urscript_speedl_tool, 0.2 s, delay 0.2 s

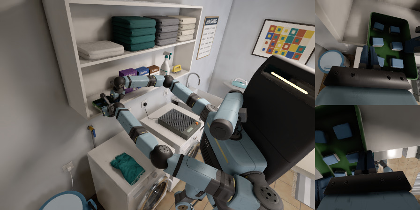R -249 656 1019, -19 97 17, 65 0 76, 3. L -301 646 884, -66 50 56, 65 0 76, 3. Camera 1203, 4 55 84, 100 -8 0

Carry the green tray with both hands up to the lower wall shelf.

speedl(in_tool([-0.003, 0.004, 0.006, 0.00, 0.00, 0.00]), a=5) # right
rq_move(254) # right
speedl(in_tool([-0.008, 0.001, 0.005, 0.00, 0.00, 0.00]), a=5) # left
rq_move(253) # left
